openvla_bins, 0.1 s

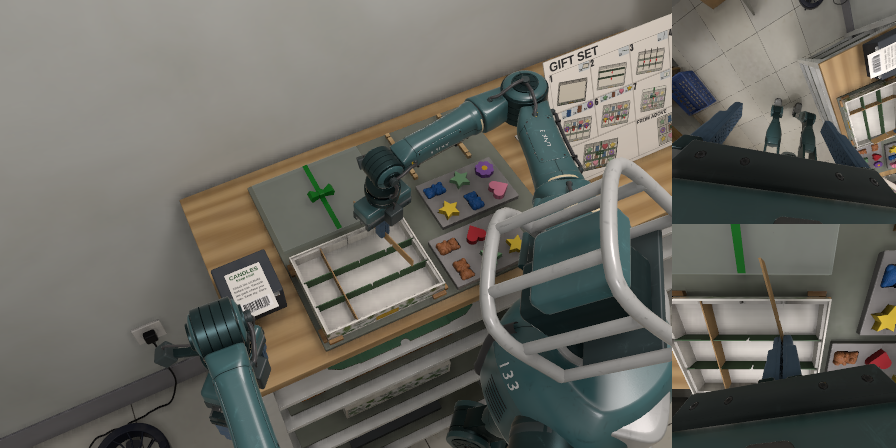R 96 13 1457, 6 55 83, 79 -53 30, 1. L -128 245 1015, 7 58 81, 26 -80 55, 110. Base. Camera 2147, -7 -58 -81

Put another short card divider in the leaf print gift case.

121 142 122 129 134 138 0 128 128 128 128 128 128 255 128 128 128
